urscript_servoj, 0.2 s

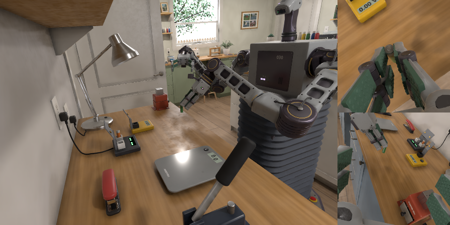R joints -1 48 38 122 -70 84 -37, 463 -360 232, 49 79 -37, 86 -51 6, 112. L joints 64 17 -65 111 -146 91 55, 574 -88 93, 63 -24 -74, -35 -94 0, 13. Torso joints 281. Camera 955 749 403, -30 -88 -36, -93 35 -8
servoj([-0.0093, 0.8405, 0.6657, 2.1356, -1.2182, 1.4706, -0.6478]) # right
rq_move(0) # right
servoj([1.1172, 0.3049, -1.1291, 1.9362, -2.5455, 1.5864, 0.9592]) # left
rq_move(227) # left
set_torso([0.281])

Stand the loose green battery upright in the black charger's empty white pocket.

servoj([-0.0089, 0.8410, 0.6647, 2.1356, -1.2185, 1.4701, -0.6475]) # right
servoj([1.1638, 0.3053, -1.0834, 1.8592, -2.5130, 1.5989, 0.9349]) # left
rq_move(255) # left
